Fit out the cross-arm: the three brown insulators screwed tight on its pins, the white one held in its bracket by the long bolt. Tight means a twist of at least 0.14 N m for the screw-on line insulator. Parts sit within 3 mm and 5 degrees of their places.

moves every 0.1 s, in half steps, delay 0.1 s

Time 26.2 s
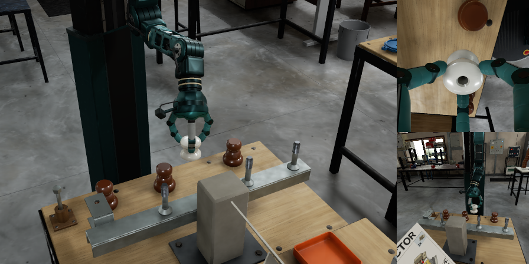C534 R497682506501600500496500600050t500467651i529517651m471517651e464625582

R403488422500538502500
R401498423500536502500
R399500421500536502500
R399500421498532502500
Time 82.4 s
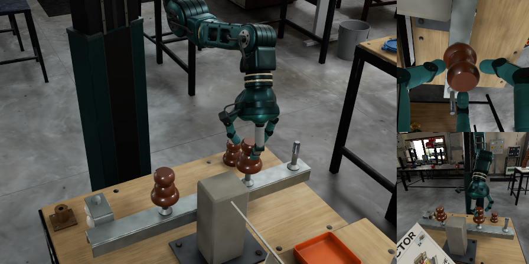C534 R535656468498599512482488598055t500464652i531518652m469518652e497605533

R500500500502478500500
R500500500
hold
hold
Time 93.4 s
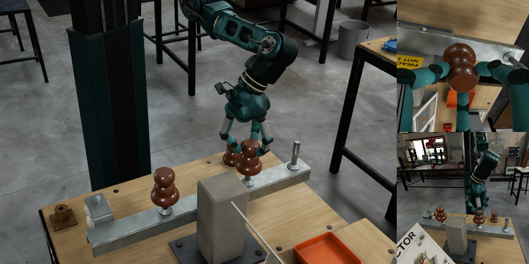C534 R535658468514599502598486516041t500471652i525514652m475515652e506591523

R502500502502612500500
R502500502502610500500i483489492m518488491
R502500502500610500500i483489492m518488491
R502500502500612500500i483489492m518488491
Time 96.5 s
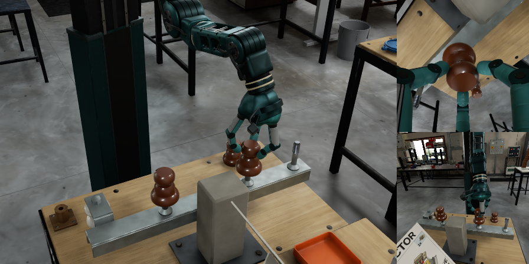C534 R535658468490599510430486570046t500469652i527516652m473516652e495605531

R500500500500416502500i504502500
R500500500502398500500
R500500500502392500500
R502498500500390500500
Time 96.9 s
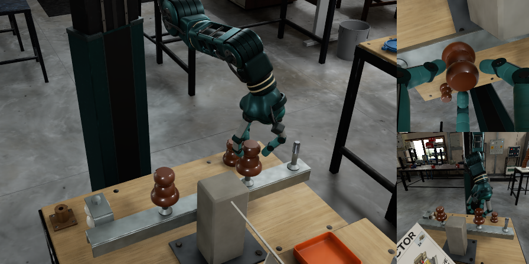C534 R535659469485599503403484518054t500464652i531518652m469518652e494602528

R500498500500390500500
R498500502500392500500
R498500502500392500500
R500500500500390500500
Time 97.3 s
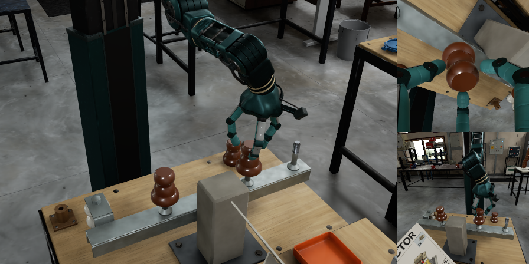C534 R535658469487599490421484440055t500464652i531518652m469518652e497595522

R500498500502390500500
R500498502502390500500
R498500500500392500500
R498500500500392500500
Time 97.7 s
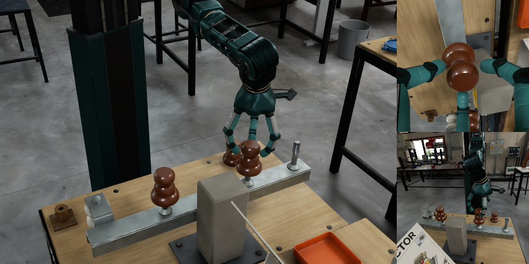C534 R535658469499599484492484402055t500464652i531518652m469518652e502586516

R498498500500390502500
R500498500500390502500
R502500500500390500500
R500500500500390500500
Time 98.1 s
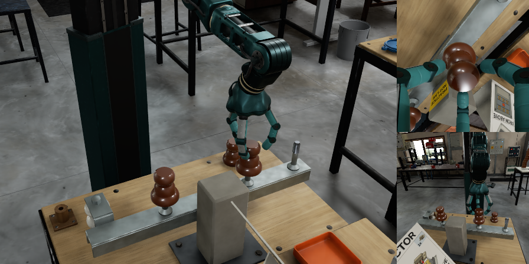C534 R535658468511599489568484428055t500464652i531518652m469518652e506582516

R500500500500392500500
R500500498500390500500
R500500498500390500500
R502500500498390500500
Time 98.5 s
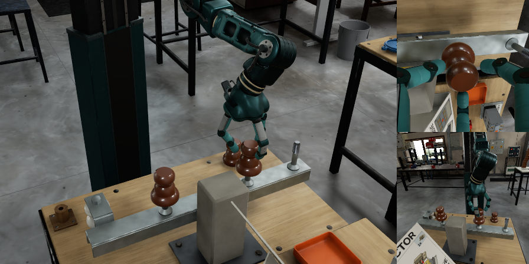C534 R535658468516599501599484502055t500464652i531518652m469518652e506590522

R502500500498392500500
R502502500500392500500
R502502500500390500500
R500500500500390500500
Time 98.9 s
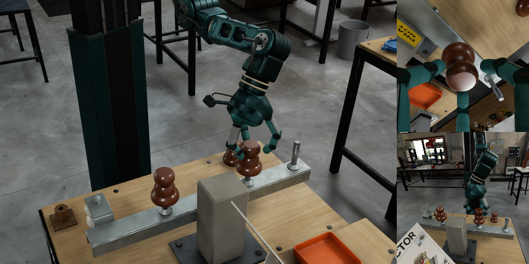C534 R535658468510599513564484575055t500464652i531518652m469518652e502598528

R500500500500392500500
R500500500500400498500
R500500500500424498500
R500500498498452500500
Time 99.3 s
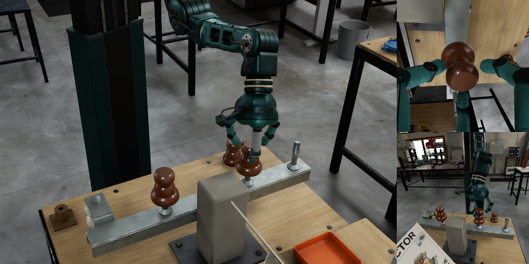C534 R535658468499599516498484599055t500464652i531518652m469518652e498603531

R500500500500476500500
hold
hold
hold
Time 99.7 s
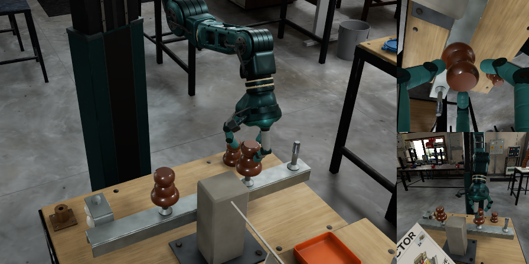C534 R535658468494599515467484593055t500464652i531518652m469518652e497604531

Rt500504500i496498500m504498500
Rt500510500i492495500m509495500
Rt500502500i498499500m502499500
Rt500507498i490494497m510494497
Rt500514495i483490493m517490492
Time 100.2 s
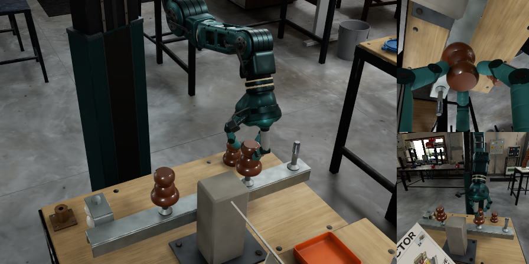C534 R535658468495599515468484593045t500469652i527515652m474515653e497604531

Rt500519492i476486488m524486488
R500500500500510500500
R498500500500530500500i478487489
R498500500500558500500
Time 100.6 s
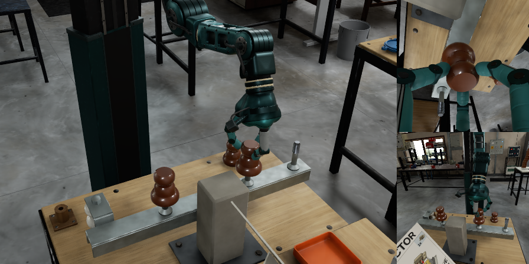C534 R535658468495599515470484594040t500471651i525514652m476514652e497604531

R496500502500586500500t500517493
R496500502500606500500
R496500502500612502500
R498500504500614502500
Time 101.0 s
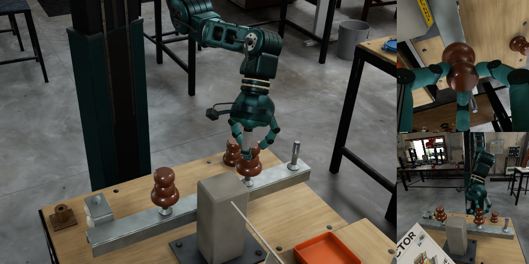C534 R535659468507599514539484591040t500471651i524514652m476514652e499602530

R498500504500614500500
R498500504500614500500
R498500504502612500500
R500500504502612500500
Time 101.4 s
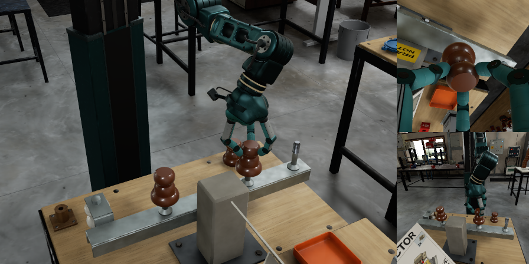C534 R535659468515599504595484528040t500471651i524514652m476514652e504595526

R500500504502614500500
R500500504500614500500
R502500504500612500500
R502500504502612500500
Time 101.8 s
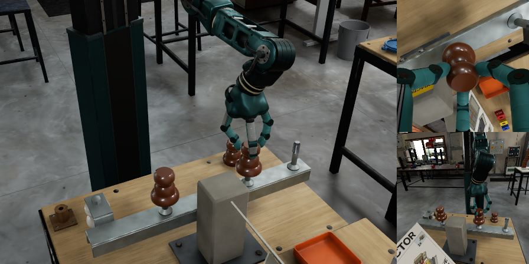C534 R535659468514599492588484455040t500472651i524514652m476514652e506586519

R502500502502614500500
R502500502500614500500
R502500502500612498500
R502500500500612498500
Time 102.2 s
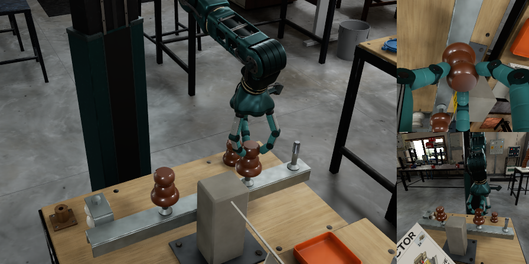C534 R535659469501599484512484402040t500472651i524514652m476514652e504583515

R502500500500614500500
R502500500500614500500
R502500498500614498500
R502500498498614498500
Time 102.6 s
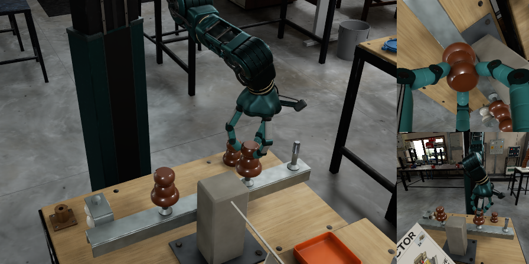C534 R535659469489599489433484427040t500472651i525514652m476514652e499591519

R500500498498614500500
R500500498498614500500
R500502498498614500500
R498500498498608500500
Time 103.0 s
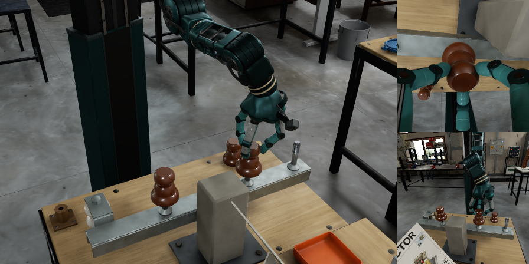C534 R535659468484599501401484504040t500472651i525514652m476514652e495600525

R498500498498596500500
R498500500498580500500
R498500500498560500500
R498500500500540502500
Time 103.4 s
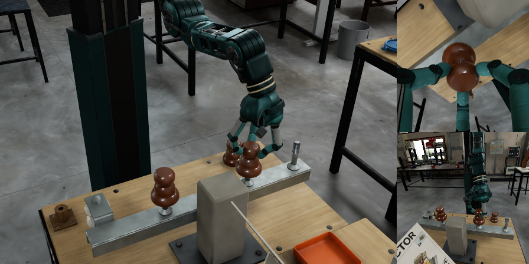C534 R535659468489599510425485564040t500472651i525514652m476514652e495604530

R500500500500524502500
hold
R498500504t500515494i477488488m525486486
hold
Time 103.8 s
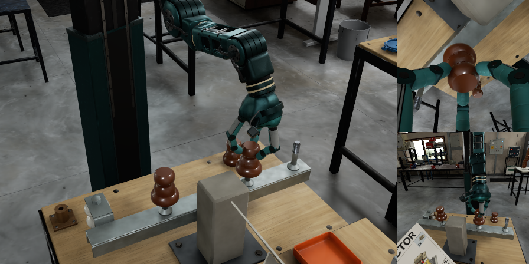C534 R535659468490599511433485573041t500473651i525514652m474515652e495604530

Rt500509497i485493494m516491493
R498500504500504502500t500502499i497499499m503498499
R498500504500502502500t500499500i501500500m500500501
R499500506500500502500t500499500i501501500m499500500
R498492504500488502500t500498500i501501500m499501500
R498476504500464502500t500498500i501501500m498501500
R500456502498438500500t500493500i506504500m493504500
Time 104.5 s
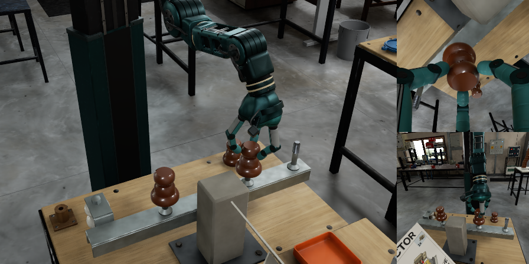C534 R535659468489599511431485570046t500469652i527516652m472516653e495604531

R498440504496414500500t500486500i511506500m489506499
R497436512490400503500t500488501
R497446528480396504500i506504501m494503500
R497468547472396505500i503502500
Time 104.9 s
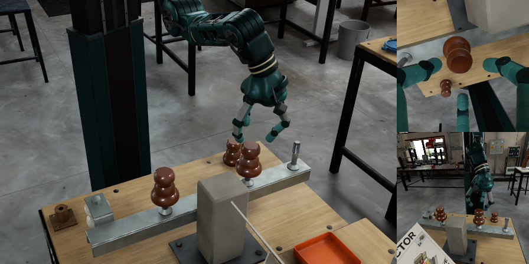C534 R535647469485599498403486519068t500457652i536521652m463521652e495603529

R497498561467398508500
R495522567465400510500
R495538567463400512500
R495546561461400514500
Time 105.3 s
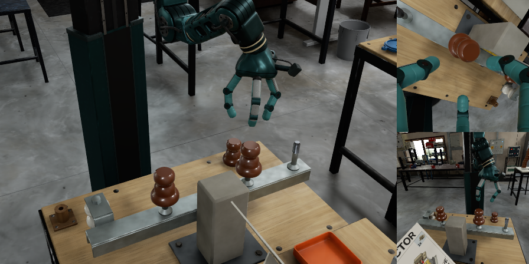C534 R535644479493595468413479456074t500455653i539523652m461523653e490614542

R492546557460402519500
R494544555460404521500
R496542553463404526500
R496540551465404530500
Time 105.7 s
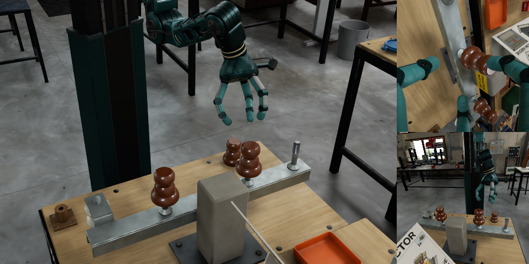C534 R534653491517581444467451419074t500455653i539523652m461523653e480622561

R497538549470402534500
R497536545474402539500
R497536545479404543500
R499536544483402544500
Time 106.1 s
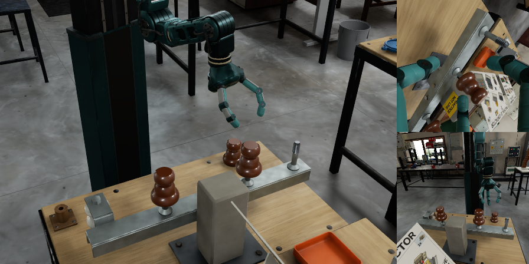C534 R533662504543574448546433442074t500455653i539523652m461523653e474625570

R499536544487402544500
R501536546491404545500
R501536548493404547500
R501536546495404549500
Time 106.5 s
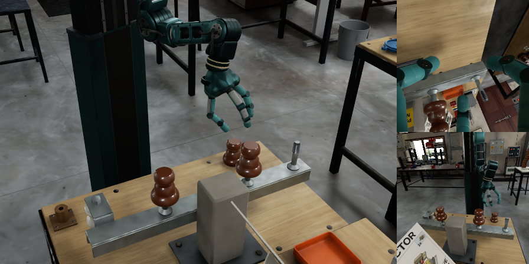C534 R533671514546585474588453503074t500455653i539523652m461523653e473625572

R501536546498406551500
R503536546499404548500
R503538544499402544500
R500542540496404537500
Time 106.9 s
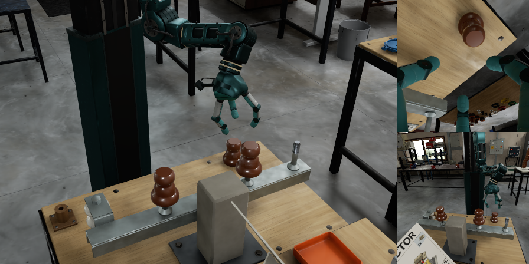C534 R532679525521598498573486567074t500455653i539523652m461523653e477624572

R499546530494410523500
R498544518495424511500
R497534508496442504500
R498522504500462500500
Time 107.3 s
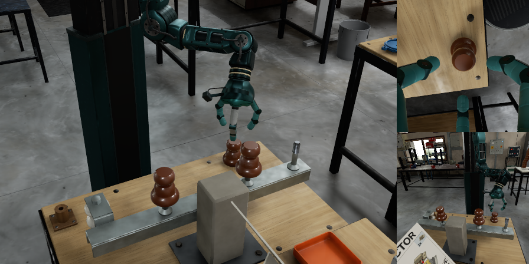C534 R532689532500600500516500599074t500455653i539523652m461523653e475625575

R500512502500484498500
hold
hold
hold
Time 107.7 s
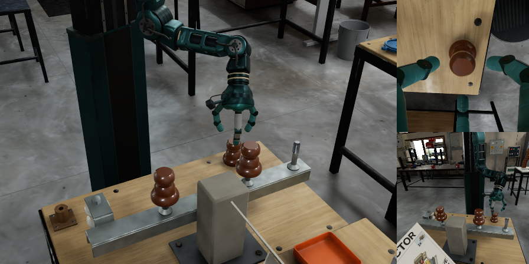C534 R532692532500600500498500600074t500455653i539523652m461523653e472625576

R498514500t500504500i496498500m504498500
R498528500
R500532498t500501500i499499500m502499500
R502530498t500507499i491495499m509495498
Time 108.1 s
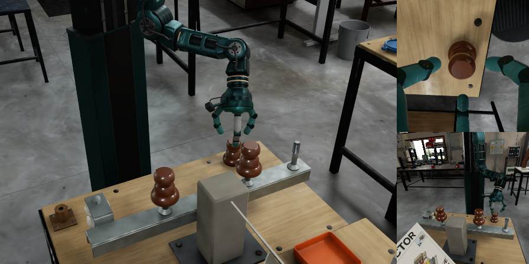C534 R532694533500600500499500600070t500457653i538522652m462522653e472625576

R500528500t500501500i498499500m501499500
R500522500t500505499i494497499m506497499
R500512500t500498501i503501501m497502501
Rt500498500
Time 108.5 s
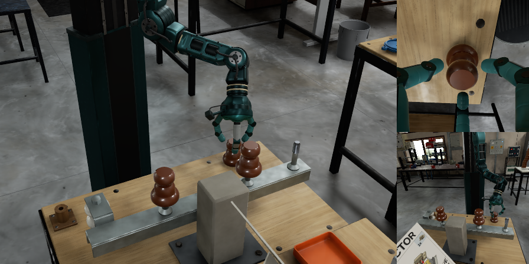C534 R532701532500600500499500600059t500462652i532519652m467519652e474625575

hold
Rt500499500
Rt500503500i497498500m503498500
Rt500509500i492495500m508495500
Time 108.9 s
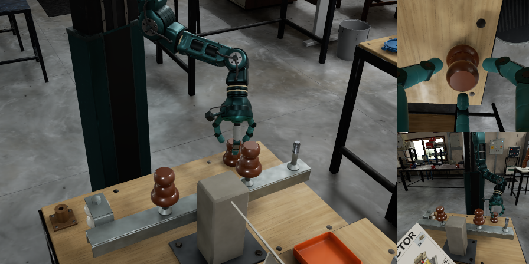C534 R532702532500600500499500600064t500460652i535520653m465520653e474625575

Rt500512500i489494500m511494500
Ri493496500m507496500
Rt500506498i492495497m508495497
Rt500512495i484491492m516491492
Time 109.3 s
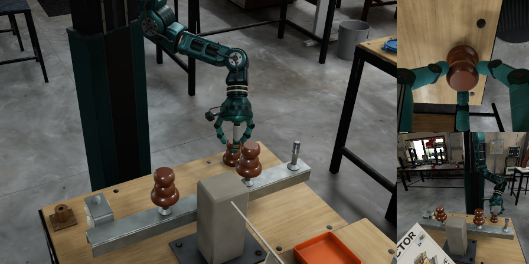C534 R532702532500600500499500600044t500470653i526515653m474515653e474625575

Rt500520491i475486486m525486486
Rt500520491i475485486m525485486
R500494500502498500500
R500470500502494500500m524486487
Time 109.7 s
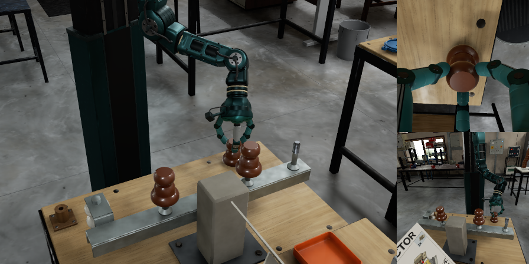C534 R532702532500600500499500600040t500471651i524514652m476514651e474625575

R502440496500490500500
R507412489498484500500
R514396480500478500500
R523394467500476500500
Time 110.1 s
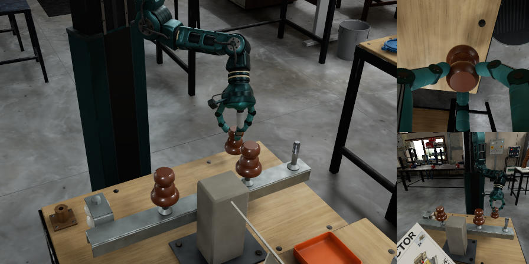C534 R533687531500600500489500599040t500471651i524514652m476514651e471625576

R533400454500478500500
R544410443500480500500
R549420432500480500500
R552430424500478500500
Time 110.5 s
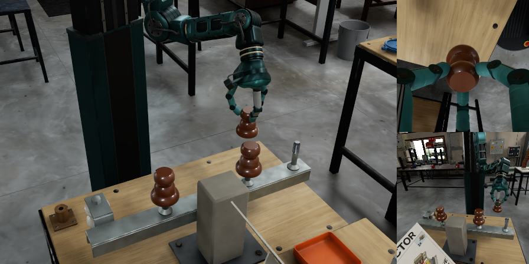C534 R539668522500600500474500597040t500471651i524514652m476514651e479624571

R555436419500478500500
R557438419500478500500
R555438419500478500500
R554440422500478500500
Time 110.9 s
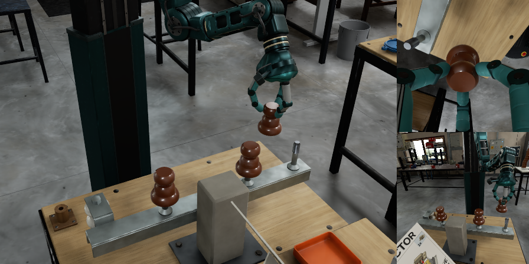C534 R553652502500600501456499590040t500471651i524514652m476514651e494618558

R552444428500480498500
R543464439498482498500
R533488452498486498500
R519512472500490498500
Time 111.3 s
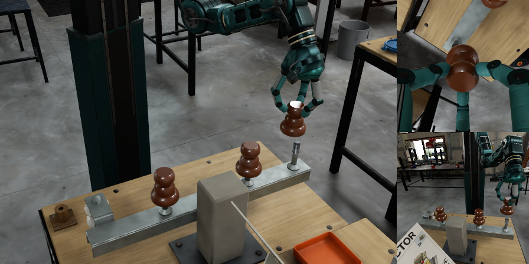C534 R564643487499600500443499582040t500471651i524514652m476514651e506607544

R509526489500492498500
R502520498
hold
hold
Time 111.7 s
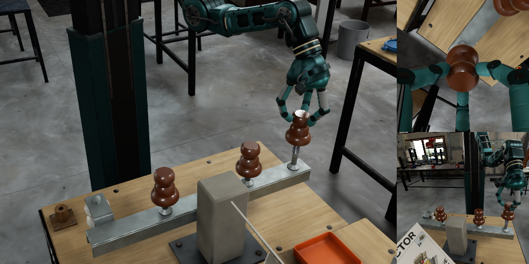C534 R566647484500600501440499580040t500471651i524514652m476514651e508604541

hold
R500502502498500500500
R500506502496500500500
R500508504496500500500
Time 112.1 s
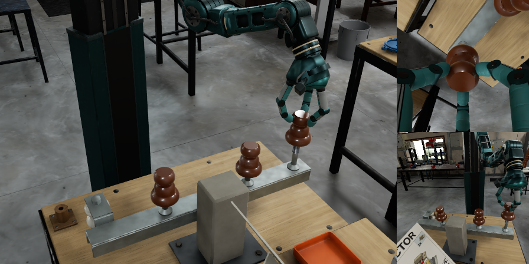C534 R566648485500600500440500580040t500471651i524514652m476514651e507605542

R500508502
R500508500
R498508500
R498508500
